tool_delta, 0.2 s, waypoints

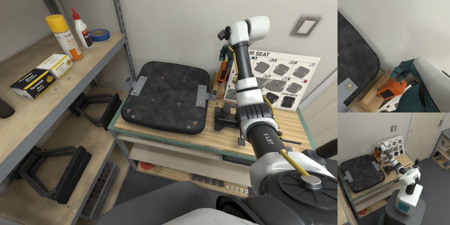R 281 398 640, 0 100 1, -2 -1 100, 67, tips 15 6 124, 24 87 125, 6 88 125, -10 41 66, -21 39 59. Base. Head -20 50. Camera 677, 0 78 63, 100 0 0

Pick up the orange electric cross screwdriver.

R484524502500500510501i500500500m500500500r500500499l499500500 B500500500
